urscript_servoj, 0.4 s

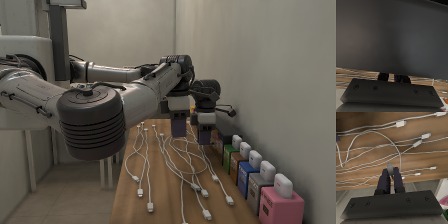R joints 78 49 -69 115 85 -102 63, 478 -229 128, 6 0 -100, 1 -100 1, 12. L joints 86 0 -92 63 -93 87 -116, 584 -75 51, -1 0 -100, 1 -100 0, 15. Torso joints 272. Base. Camera 392 -934 333, 8 98 -21, 100 -8 1
servoj([1.3626, 0.8595, -1.2126, 2.0071, 1.4758, -1.7869, 1.0946]) # right
rq_move(223) # right
servoj([1.5022, -0.0040, -1.5975, 1.1032, -1.6157, 1.5196, -2.0261]) # left
rq_move(215) # left
set_torso([0.272])
set_base([0.000, 0.000, 0.0000])

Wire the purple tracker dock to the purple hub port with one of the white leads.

servoj([1.3647, 0.8576, -1.2120, 2.0005, 1.4752, -1.7874, 1.0900]) # right
rq_move(255) # right
servoj([1.5068, -0.0250, -1.5952, 1.0373, -1.6161, 1.5186, -2.0702]) # left
rq_move(255) # left
